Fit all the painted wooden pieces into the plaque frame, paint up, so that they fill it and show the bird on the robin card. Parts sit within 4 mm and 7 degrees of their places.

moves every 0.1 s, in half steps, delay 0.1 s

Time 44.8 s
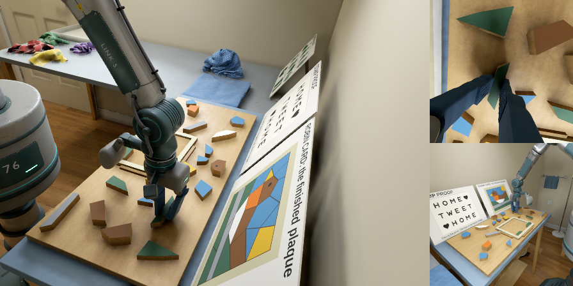C534 R480633364500600500409500541017e423494386

R500448500
R498456502500502500500
R495472505500506500500
R493486509500512500500
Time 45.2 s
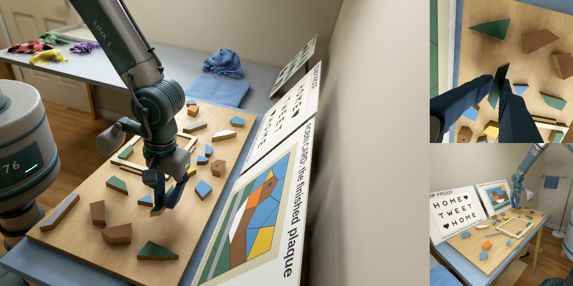C534 R480625365500600500409500542017e419490388

R494494511500516500500
R492496517500522500500
R489496524500528500500
R486496530500536500500
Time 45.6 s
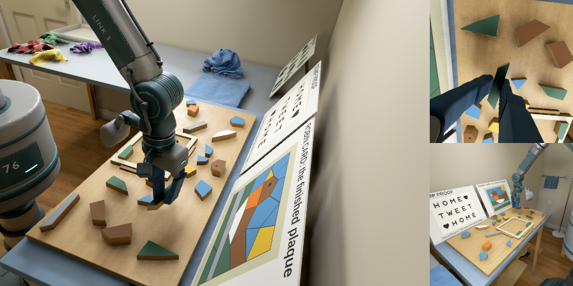C534 R479624368500600500417500556017e419488390

R483496533500542500500
R483494537502548500500
R482496541502552500500
R482496543500554500500
